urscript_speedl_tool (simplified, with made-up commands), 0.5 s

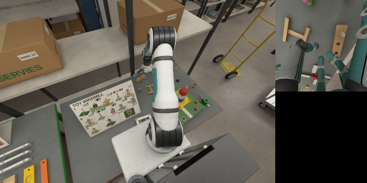R 76 797 693, 1 100 -4, 17 4 98, 28, tips 0 -22 147, 112 -37 129, 13 17 147, -13 18 147, -113 -36 129. Base. Camera 888, 0 83 55, 100 0 0

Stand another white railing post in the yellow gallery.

speedl(in_tool([0.104, 0.012, 0.002, -0.04, -0.01, -1.14]), a=5)
rq_move(211)
set_thumb([0.000, 0.000, 0.000])
set_index([0.000, 0.000, 0.000])
set_middle([0.000, 0.000, 0.000])
set_ring([0.000, 0.000, 0.000])
set_little([0.000, 0.000, 0.000])
set_base([0.000, 0.000, 0.000])
